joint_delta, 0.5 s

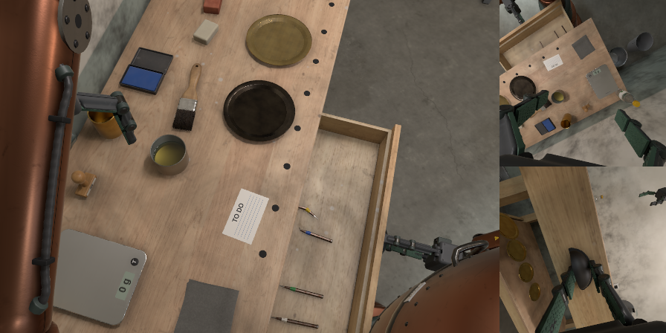R joints 9 51 -83 84 -128 -59 -107, 297 -128 48, 71 70 0, 0 0 100, 32. L joints 98 78 -61 87 108 -115 36, 565 425 624, 0 0 -100, 0 100 0, 138. Torso joints 480. Camera 255 340 1113, 36 -21 -91, -48 -88 2

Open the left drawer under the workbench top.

R498504499503500499499468 L534475385566475569593500
